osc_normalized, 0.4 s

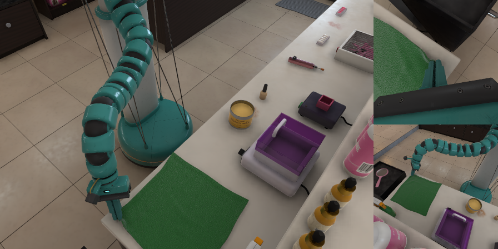R 646 -712 878, 36 -23 -90, -68 -72 -8, 3. Camera 1027 -830 1683, -43 49 -76, 76 65 -1

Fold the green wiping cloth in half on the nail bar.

[0.011, 0.010, -0.003, -0.006, 0.004, -0.006, 1.00]
